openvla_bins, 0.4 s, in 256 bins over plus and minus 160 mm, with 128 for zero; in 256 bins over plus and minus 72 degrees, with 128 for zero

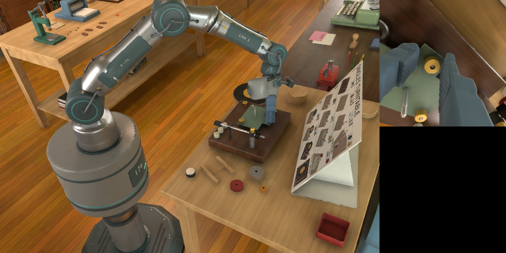R 300 -28 1250, 8 89 44, -12 45 -89, 31. Base. Camera 876, -10 -77 -63

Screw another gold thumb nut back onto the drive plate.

129 128 130 126 116 118 39 128 128 128
